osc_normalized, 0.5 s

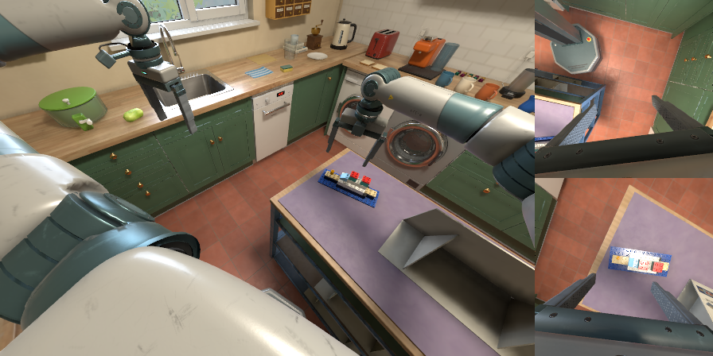R 695 35 1064, 2 0 -100, -4 -100 0, 128. L 400 543 1204, 0 0 -100, 0 100 0, 128. Base. Camera 121 42 1532, 54 32 -78, 51 -86 0

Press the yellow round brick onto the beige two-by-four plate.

[-0.038, -0.022, 0.037, 0.000, 0.000, 0.000, -1.00, 0.002, 0.003, -0.002, 0.000, 0.000, 0.000, -1.00, 0.000, 0.000, 0.000]
